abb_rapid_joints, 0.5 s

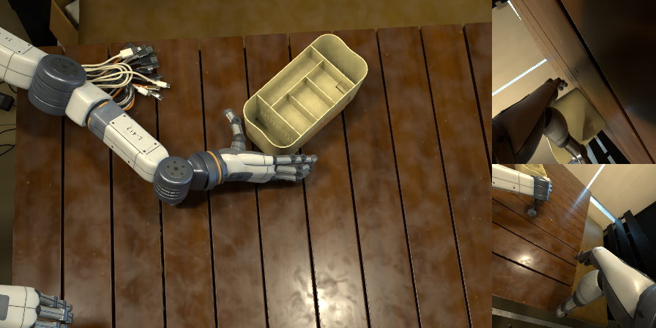R joints 99 26 -73 75 -95 76 -169, 550 -39 131, 0 0 -100, 79 62 0, 96, tips 15 -12 123, 21 106 124, 4 106 125, -13 107 122, -28 104 102. L joints 74 18 -44 28 -20 -72 -14, 625 454 39, -25 93 -26, -95 -18 24, 96, tips 15 36 106, 21 -129 107, 4 -130 108, -12 -131 104, -30 -123 86. Torso joints 433. Camera 879 44 1266, -19 26 -95, 76 65 2
T_ROB_R: MoveAbsJ [98.9,26.2,-73.2,74.6,-95.1,75.7,-168.5], vmax, fine, tool0;
T_ROB_R: g_MoveTo 96.0;
T_ROB_R: Set_thumb [14.9,-11.9,123.1];
T_ROB_R: Set_index [21.1,105.6,124.2];
T_ROB_R: Set_middle [4.0,106.2,125.3];
T_ROB_R: Set_ring [-12.5,106.7,121.6];
T_ROB_R: Set_little [-28.1,104.4,102.2];
T_ROB_L: MoveAbsJ [74.2,17.8,-44.4,28.0,-19.5,-71.6,-13.8], vmax, fine, tool0;
T_ROB_L: g_MoveTo 96.0;
T_ROB_L: Set_thumb [15.1,36.0,106.3];
T_ROB_L: Set_index [20.9,-129.5,106.9];
T_ROB_L: Set_middle [3.8,-130.4,108.2];
T_ROB_L: Set_ring [-12.2,-130.7,104.3];
T_ROB_L: Set_little [-30.0,-122.7,86.2];
Set_torso [432.8];

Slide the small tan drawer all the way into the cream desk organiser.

T_ROB_L: MoveAbsJ [73.5,14.7,-44.5,36.9,-20.4,-82.4,-15.1], vmax, fine, tool0;
T_ROB_L: Set_thumb [15.3,36.1,106.0];
T_ROB_L: Set_index [20.8,-129.5,106.8];
T_ROB_L: Set_middle [3.9,-130.8,107.5];
T_ROB_L: Set_ring [-12.1,-130.9,104.1];
T_ROB_L: Set_little [-30.7,-124.8,83.4];
